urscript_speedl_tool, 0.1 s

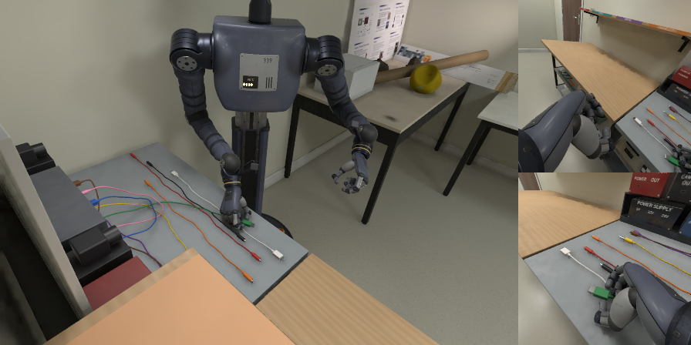R 1 786 765, 47 86 -19, -37 0 -93, 13, tips 17 27 107, 17 67 108, 6 43 74, -10 40 66, -21 39 59. L 291 612 775, -70 65 -29, -38 0 92, 13, tips 17 -27 107, 17 -67 108, 6 -44 74, -10 -40 66, -21 -39 60. Base. Camera 786, 4 59 81, 100 -6 0

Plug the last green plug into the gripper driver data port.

speedl(in_tool([-0.002, 0.000, 0.003, 0.00, 0.00, 0.00]), a=5) # right
rq_move(223) # right
set_thumb([0.005, 0.025, 0.000]) # right
set_index([0.002, -0.032, -0.003]) # right
set_middle([0.000, 0.000, 0.000]) # right
set_ring([0.000, 0.000, 0.000]) # right
set_little([0.000, 0.000, 0.000]) # right
speedl(in_tool([0.000, 0.000, 0.000, 0.00, 0.00, 0.00]), a=5) # left
rq_move(220) # left
set_thumb([0.000, 0.000, 0.000]) # left
set_index([0.000, 0.000, 0.000]) # left
set_middle([0.000, 0.000, 0.000]) # left
set_ring([0.000, 0.000, 0.000]) # left
set_little([0.000, 0.000, 0.000]) # left
set_base([0.000, 0.000, 0.00])
